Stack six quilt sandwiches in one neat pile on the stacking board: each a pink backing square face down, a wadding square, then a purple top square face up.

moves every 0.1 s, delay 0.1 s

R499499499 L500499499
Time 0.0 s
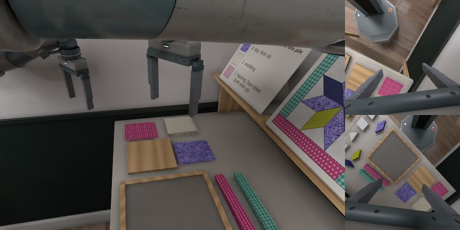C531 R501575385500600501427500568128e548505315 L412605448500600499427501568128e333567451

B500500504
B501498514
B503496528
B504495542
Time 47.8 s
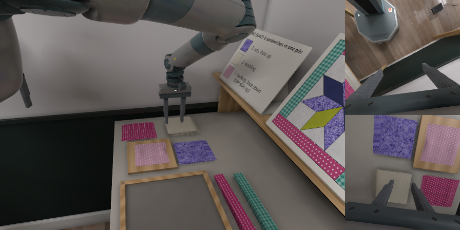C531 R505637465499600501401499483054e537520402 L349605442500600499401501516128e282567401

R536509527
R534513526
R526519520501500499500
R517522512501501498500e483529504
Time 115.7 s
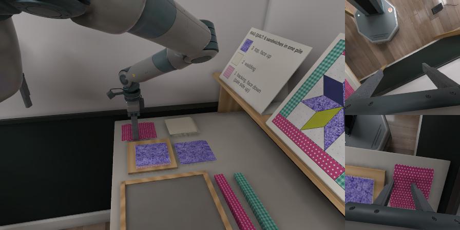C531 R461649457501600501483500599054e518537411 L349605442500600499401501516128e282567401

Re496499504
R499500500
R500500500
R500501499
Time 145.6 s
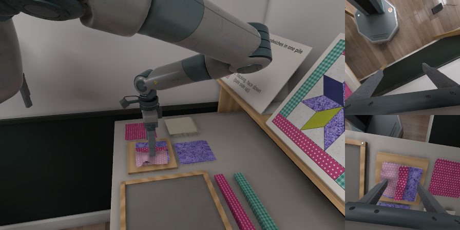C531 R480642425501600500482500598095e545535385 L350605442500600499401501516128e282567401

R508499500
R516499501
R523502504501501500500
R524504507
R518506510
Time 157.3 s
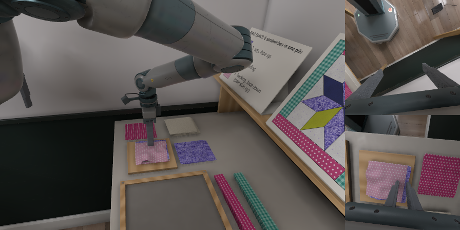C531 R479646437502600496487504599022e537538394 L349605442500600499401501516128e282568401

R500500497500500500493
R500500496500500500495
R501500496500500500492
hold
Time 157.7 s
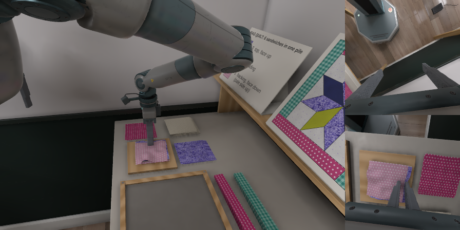C531 R479646437501600496487504599007e537538393 L349605442500600499401501516128e282567401

R501501497500500500508
R500501498
hold
R500497499
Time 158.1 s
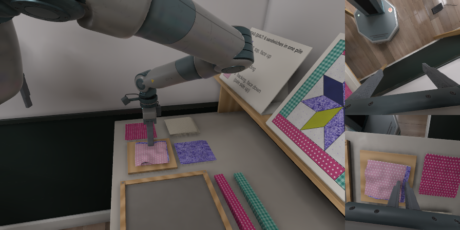C531 R479646436501600496487504599014e538538393 L349605442500600499401501516128e282568401

R500493499
R500488499
R500484500
R500486500
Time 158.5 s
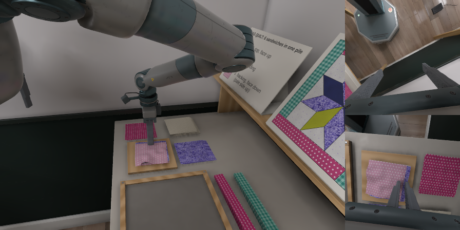C531 R479644436502600496487504599015e538537393 L350605442500600499401501516128e282568401

hold
hold
hold
hold
R500498497500496500503
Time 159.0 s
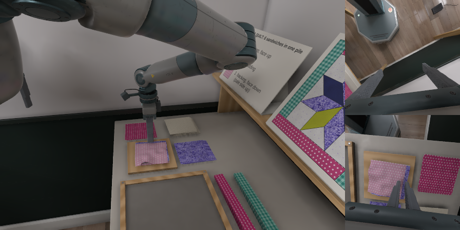C531 R479642436501600496487504599015e539536393 L350605442500600499401501516128e282568401

R500496495501491501507
R500495493501487501500
R500495492502485501504
R499495491502483501500
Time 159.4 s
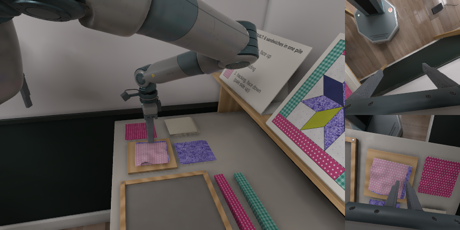C531 R479641435501600497476503597026e540535392 L350605442500600499401501516128e282568401

R499495490502482501505
R499495489502480501500
R500495489502479500505
R500495488501478500500
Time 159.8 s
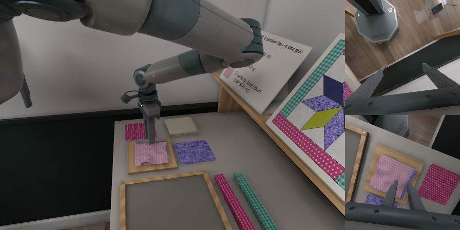C531 R479639432501600499457501590036e542533390 L349605442500600499401501516128e282568401

R500496487501477500505
R499496486501477501500
R499496486501476501505
R500497485500476500500
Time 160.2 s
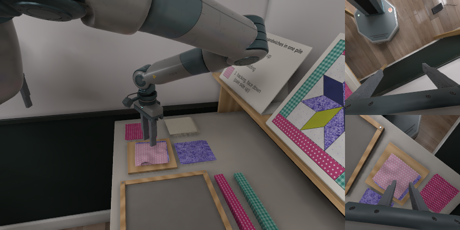C531 R479638428500600501435499576046e544531389 L349605442500600499401501516128e282568401

R500498485500475500506e503491501
R500499484500475500500
R500500483500475500505
R501500482500475500500
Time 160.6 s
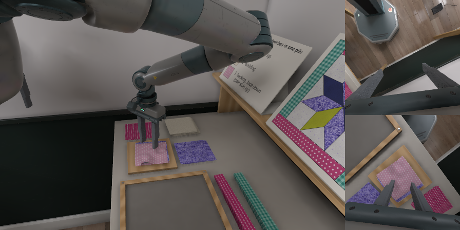C531 R479638423500600501417499556057e545529389 L350605442500600499401501516128e282567401

R500500482500475500505
R500501482500475500500
R500501483500476500504
R500502484500477500500
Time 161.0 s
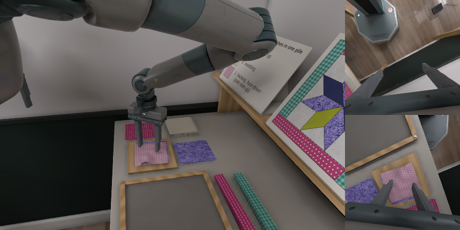C531 R479639418500600501405499532066e546528388 L350605442500600499401501516128e282567401

R500502485500478500500
R499502486500479500500
R499503487500480500504
R499505488500480500500
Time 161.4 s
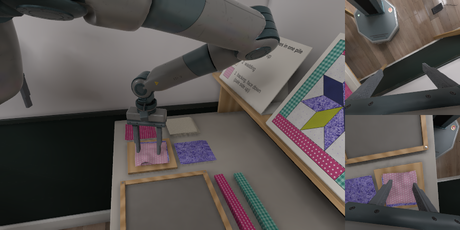C531 R480640414499600501400499509070e547527387 L350605442500600499401501516128e282567401

R499509489500481500500
R499513492500485500500
R499515494500490500500
R500512497
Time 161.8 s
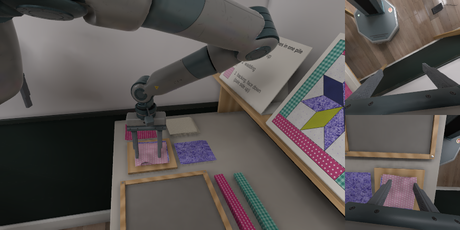C531 R479643411499600501400499491070e546528388 L350605442500600499401501516128e282567401

R500507498500497500500e496501505
hold
hold
hold
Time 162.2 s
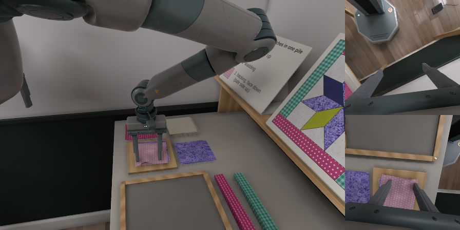C531 R480645411499600501401499488070e545528389 L350604442500600499401501516128e282567401

hold
hold
R500500500
hold
R500501501
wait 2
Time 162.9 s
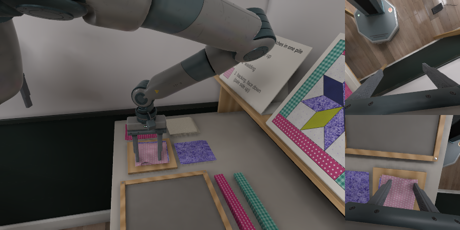C531 R480645411499600500401499488070e545529389 L350605442500600499401501516128e282567401

R500500500
hold
R500501499
hold
hold
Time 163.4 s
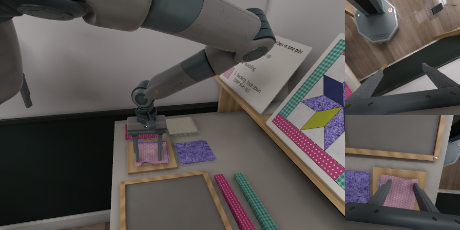C531 R480646411499600500401499488070e545529389 L350605442500600499401501516128e282567401

R500501499
hold
R500501499
hold
R500501499
hold
R500499499
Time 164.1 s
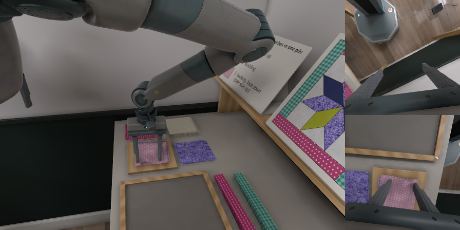C531 R480646411499600501401499488069e545529389 L350605442500600499401501516128e282567401

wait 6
R500500499
R500500499500500499500
hold
hold
hold
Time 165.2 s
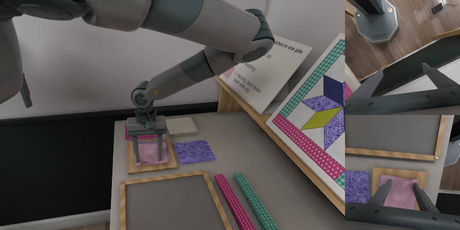C531 R480646411500600501401500488070e545529389 L350605442500600499401501516128e282567401

R501500499500500500504
R501501499500500500507
R502501499
R502500499500500500504
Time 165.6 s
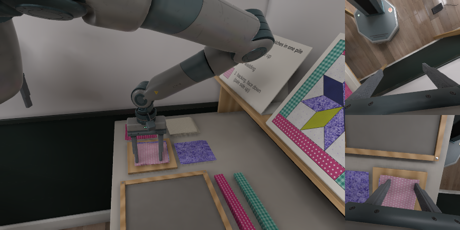C531 R480646411500600501401500488076e545529389 L350605442500600499401501516128e282567401

R503500499
R503500499
hold
hold
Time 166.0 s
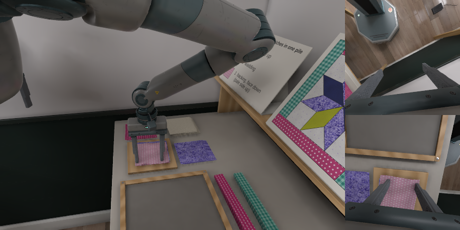C531 R481646411500600500401500488080e545529389 L349605442500600499401501516128e282567401

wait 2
R501497499
R501493499
R500487500
R500483500
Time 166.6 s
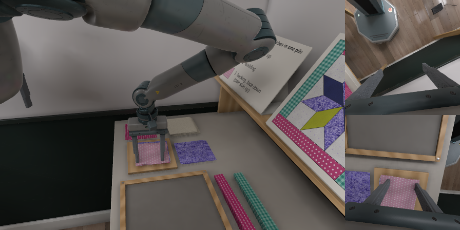C531 R481646411500600500401500488080e546528388 L350605442500600499401501516128e282567401

R499485500
hold
R500496499
hold
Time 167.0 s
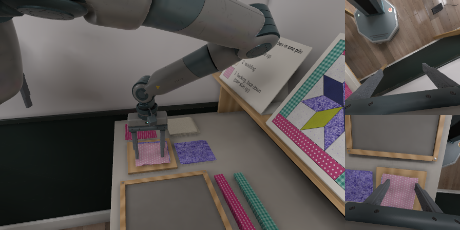C531 R481642412500600501401500488080e547526388 L350604442500600499401501516128e282567401

hold
hold
R500499501500505500497
R500498504500509500494
R500498507500513500500
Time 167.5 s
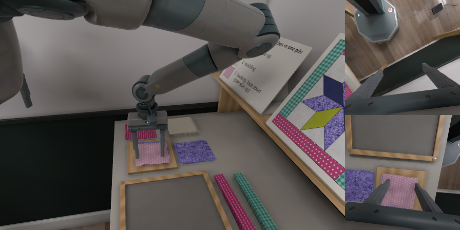C531 R481641412500600500400500490074e547526388 L350605442500600499401501516128e282567401

R500497508500515500496
R499497509500517500500
R499496509501518500496
R499496510501519500500
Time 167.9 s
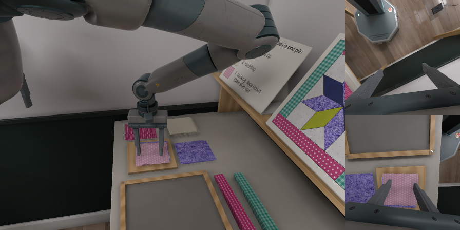C531 R481641414500600500400500507066e547527388 L350605442500600499401501516128e282567401

R500496511501520501496
R500497511500521501500
R500498512500522501495
R500498512500523500500
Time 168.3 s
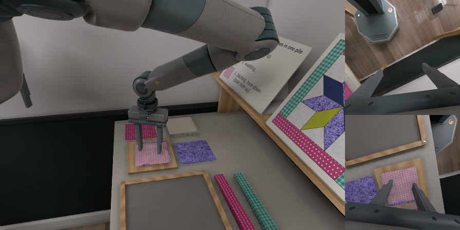C531 R481640418499600501404499528057e547528387 L350605442500600499401501516128e282567401

R500498512500524500496e496503504
R500498513500525500500
R501499514500525500495
R500499514500525500500
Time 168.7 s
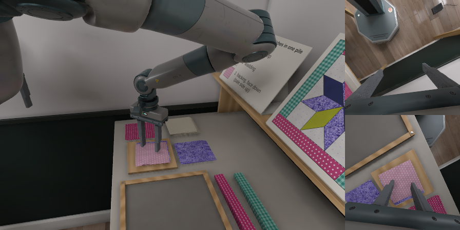C531 R481639422499600501415499552048e546529388 L350605442500600499401501516128e282567401

R500500514500525500496
R500500515500524500500
R500501515500524500496
R500501515500524499500
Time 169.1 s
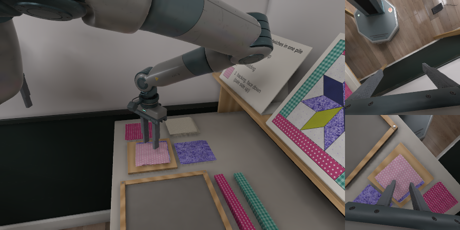C531 R481640427500600500432500573040e544531389 L350605442500600499401501516128e282567401

R500501514500524499497
R500502512500523499500
R499503510500522500500
R499503508500521500500
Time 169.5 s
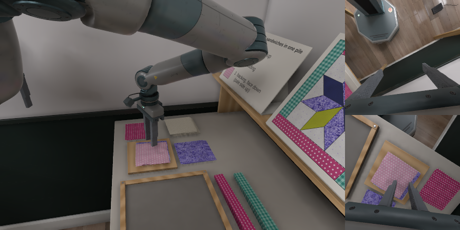C531 R481640432501600500453500588037e543534390 L350605442500600499401501516128e282567401

R499503506500520500500
R500503503499518500500
R500506501499517499503
R501509499499516499500
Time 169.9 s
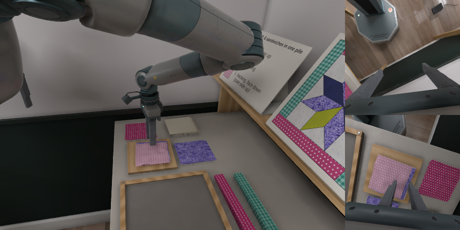C531 R480642434500600499473501596037e542536390 L350605442500600499401501516128e282567401

R500510500499514500496e495507502
R501508500500510500500
hold
R500502499500502500500
